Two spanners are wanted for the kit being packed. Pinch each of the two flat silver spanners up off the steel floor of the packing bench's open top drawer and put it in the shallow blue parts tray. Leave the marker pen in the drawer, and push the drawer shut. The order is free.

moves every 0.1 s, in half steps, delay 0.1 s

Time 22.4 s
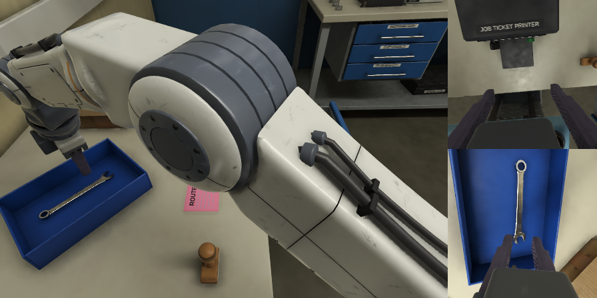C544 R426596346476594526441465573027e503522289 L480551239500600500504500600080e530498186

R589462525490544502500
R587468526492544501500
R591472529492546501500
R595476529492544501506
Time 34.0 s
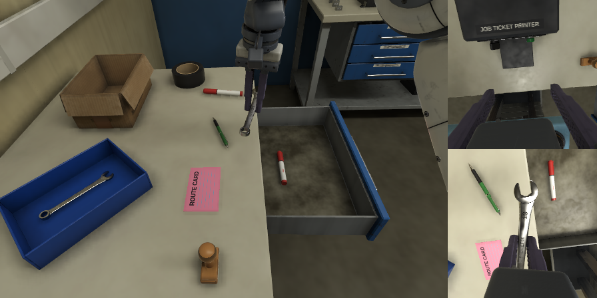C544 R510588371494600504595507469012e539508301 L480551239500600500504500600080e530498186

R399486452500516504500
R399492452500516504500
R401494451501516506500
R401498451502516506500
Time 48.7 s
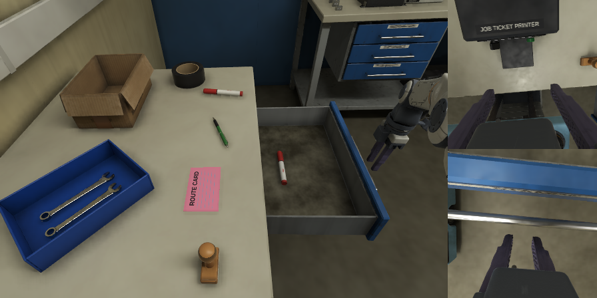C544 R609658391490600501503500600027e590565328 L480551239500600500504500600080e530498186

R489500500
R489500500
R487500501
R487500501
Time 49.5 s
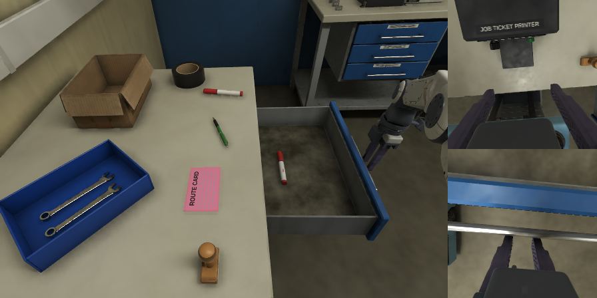C544 R605658391490600501503500600027e588563329 L480551239500600500504500600080e530498186

R486498502
R483498501501500502500
R477500501
R472500501500500504500
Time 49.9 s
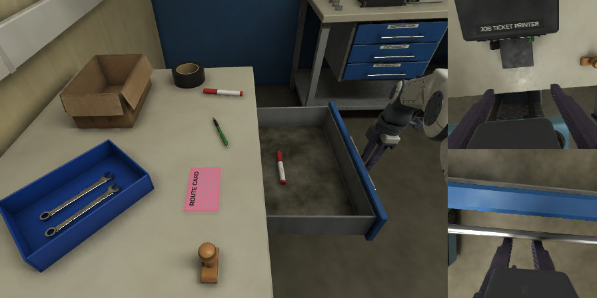C544 R603658391490599501503500600027e587561329 L480551239500600500504500600080e530498186

R470500502
R468500501
R464500502500500504500
R461500501
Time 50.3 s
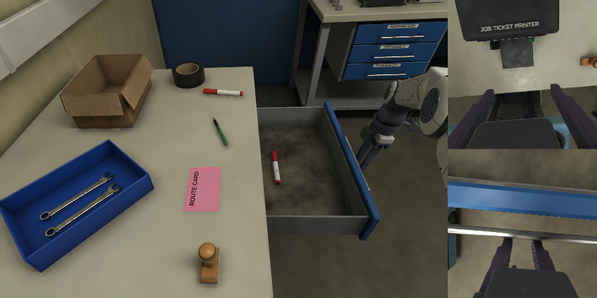C544 R599658391489599500503500600027e585560330 L480551238500600500503500600080e530498186

R459500500501500506500
R457500501501500506500
R454500500501500508500
R451500501499500509500
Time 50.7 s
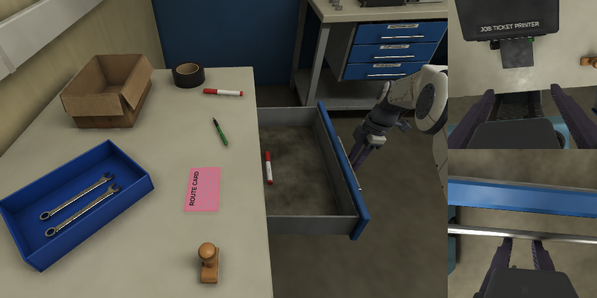C544 R593658391486599501503500600027e583559330 L480551239500600500504500600080e530498186

R448498500499500509500
R446498501500500511500
R444498502500500511500
R444498502500500511500
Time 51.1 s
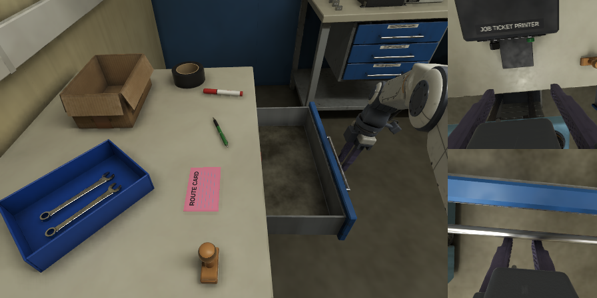C544 R584658392480598501504500600027e580557331 L480551239500600500504500600080e530498186

R444498502500500511500
R445498504501500513500
R446498506501500513500
R448498505501500513500
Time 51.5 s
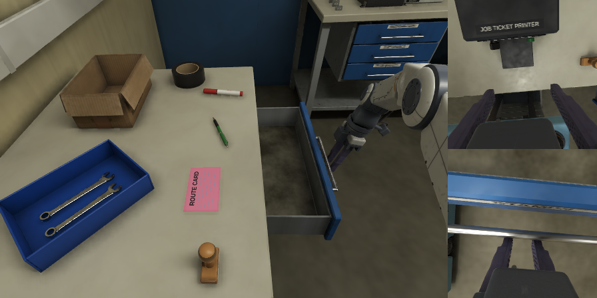C544 R576659392474597501504500600026e577557331 L480551239500600500504500600080e530498186

R448498505500500511500
R447498503500500511500
R445500504500500511500
R445498504500500511500
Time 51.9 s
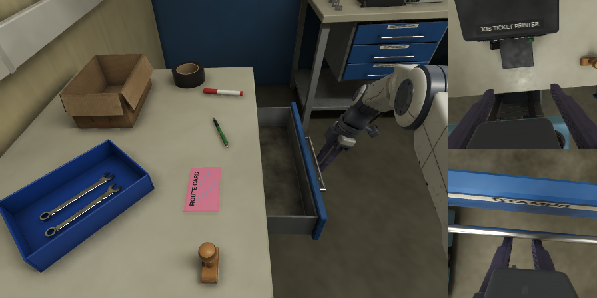C544 R567659393468595501504500600027e575557332 L480551239500600500504500600080e530498186

R447498503500500511500
R446498501500500511500
R447498503500500511500
R449498502499500509500
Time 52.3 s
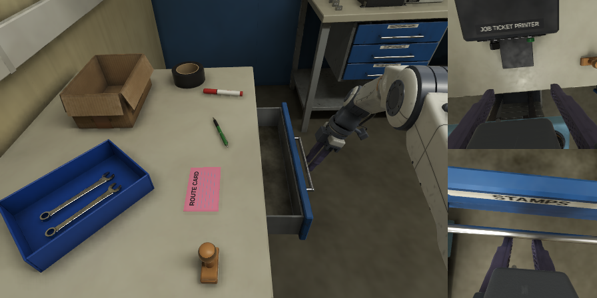C544 R559659393463593501504500600027e572558333 L480551239500600500504500600080e530498186

R451498501499500509500
R453498503501500508500
R457498501
R459496500501500506500
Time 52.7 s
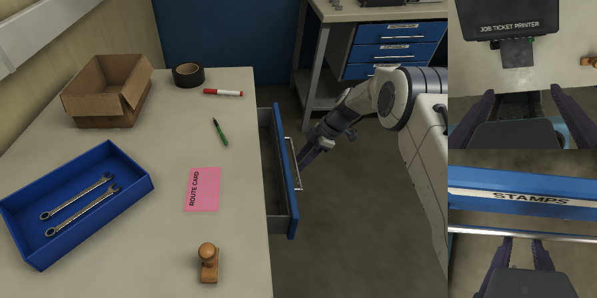C544 R552659393459591501503500600027e570558333 L480551239500600500504500600080e530498186

R461496499
R461496499500500504500
R465496500
R470496500
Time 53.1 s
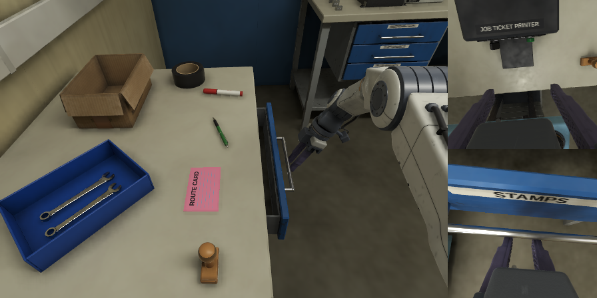C544 R545659393457590502504500600026e566558333 L480551239500600500504500600080e530498186

R470496500
R472498501499500503500
R476498499
R480498500
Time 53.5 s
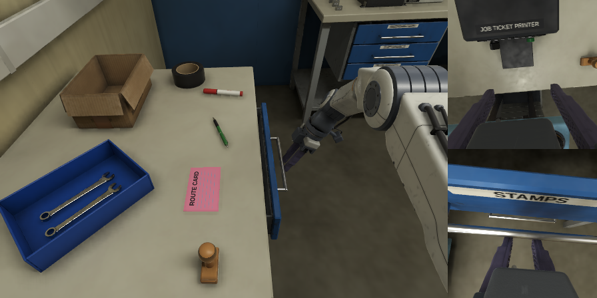C544 R541659394457590502504500600026e564558334 L480551239500600500504500600080e530498186

R485498500
R487498499
R487498499
hold
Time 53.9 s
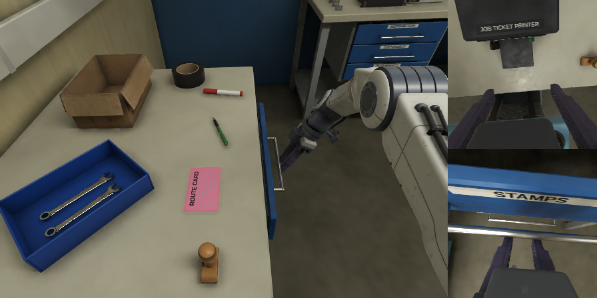C544 R539659394457590502504500600026e563558334 L480551239500600500504500600080e530498186

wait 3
R497498497
R493498499
R488498498
R486498497
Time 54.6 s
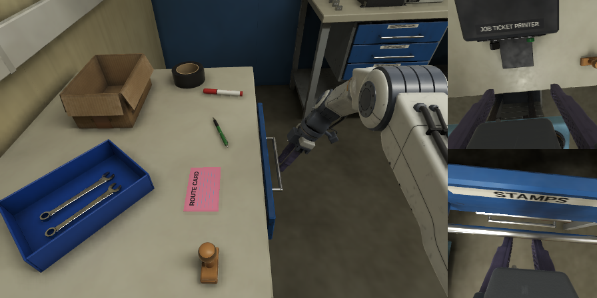C544 R538659394457590502504500600026e563558334 L480551239500600500504500600080e530498186

R484498498
R484498498
R482498499
R482496499
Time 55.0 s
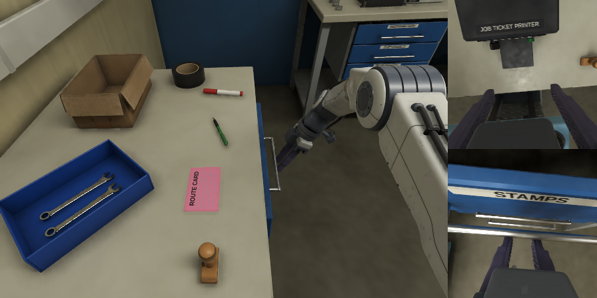C544 R536659394457590502504500600026e561557334 L480551239500600500504500600080e530498186

R482496499
R482496499
R482496499
R482496499
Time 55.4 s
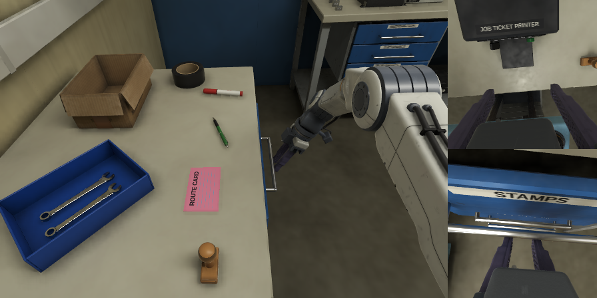C544 R534659394457590502504500600026e560557334 L480551239500600500504500600080e530498186

R482498499
R482498499
R482498499
R480498500
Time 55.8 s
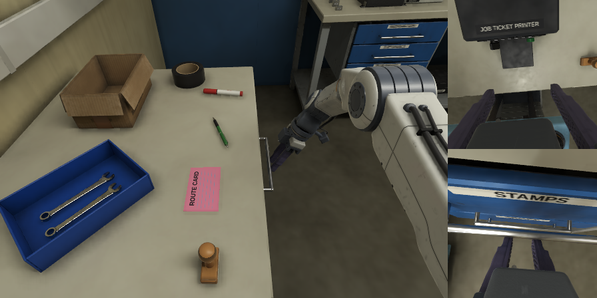C544 R531659394457590502504500600026e558557334 L480551239500600500504500600080e530498186

R482498499
R482498499
R485498500
R487498499
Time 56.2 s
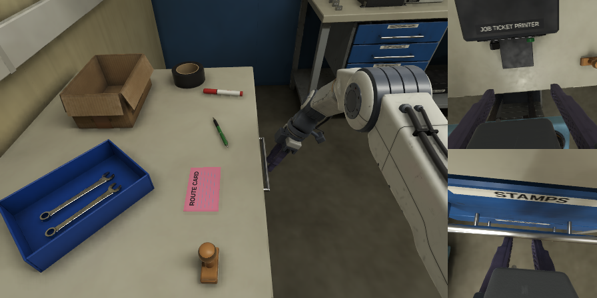C544 R529659394457590502504500600026e557558334 L480551239500600500504500600080e530498186

R489498500
R491498499
hold
R495500498
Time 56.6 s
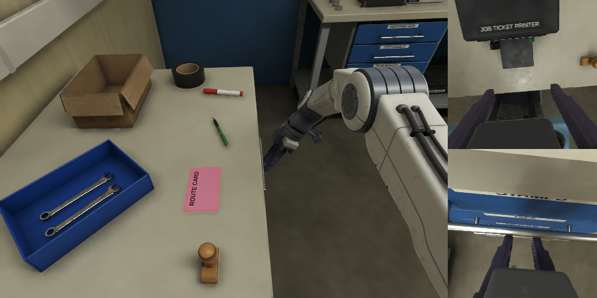C544 R527658394456590501504500600027e556558334 L480551239500600500503500600080e530498186

R496498500
R496498500
R496498500
R494498501
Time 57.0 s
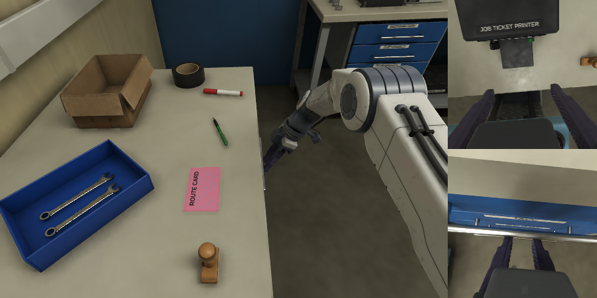C544 R526658394457590501504500600027e556558334 L480551239500600500504500600080e530498186

R492498501
hold
R490498502
hold
R500500500500500500500
hold
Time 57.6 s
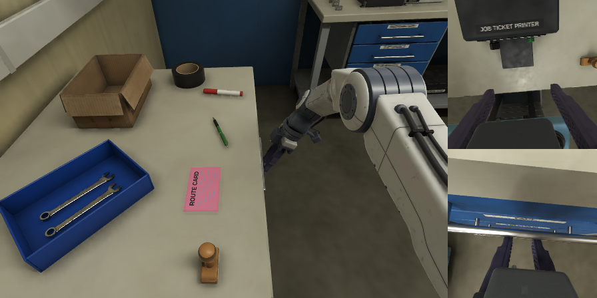C544 R526659394457590501503500600027e556558334 L480551239500600500504500600080e530498186

L500500500
R500498500501500502500
hold
R498498501 L500500500
